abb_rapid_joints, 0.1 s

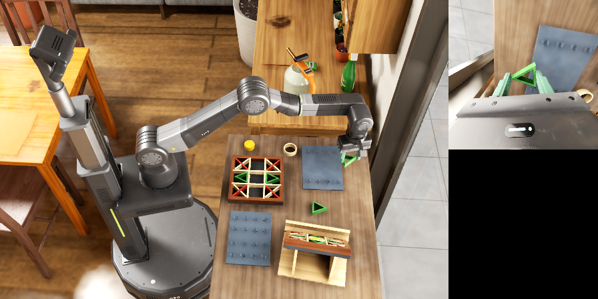R joints 7 66 30 0 84 85, 777 -149 891, 0 1 -100, -100 2 0, 52. Torso joints 405. Base. Camera 205 -1106 2343, 7 60 -79, 98 -18 -6
MoveAbsJ [6.7,66.3,29.8,0.3,83.6,84.6], vmax, fine, tool0;
g_MoveTo 52.0;
Set_torso [405.4];
Set_base [0.0,0.0,0.0];

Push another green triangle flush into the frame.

MoveAbsJ [6.2,59.5,43.3,-0.1,77.3,76.1], vmax, fine, tool0;
g_MoveTo 42.0;
Set_base [0.0,-0.1,0.0];
